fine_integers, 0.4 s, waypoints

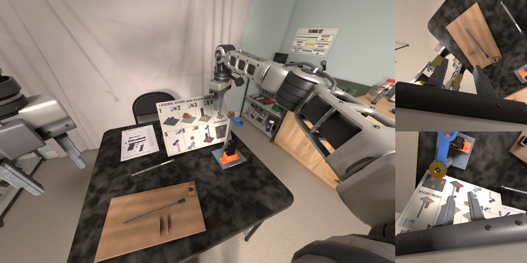R 598 -321 1004, 1 1 -100, -53 85 0, 26. L 333 142 1089, 0 0 -100, 57 -82 0, 50. Base. Camera 120 -31 1285, 74 -29 -61, -36 -93 0
59841,-32084,100397,-8608,30050,133,2601,33347,14229,108914,29982,9364,3,4998,0,0,0

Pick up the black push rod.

62536,-19034,94856,-12799,27761,577,2601,33357,14236,108908,29976,9363,-4,4998,15,-2,1
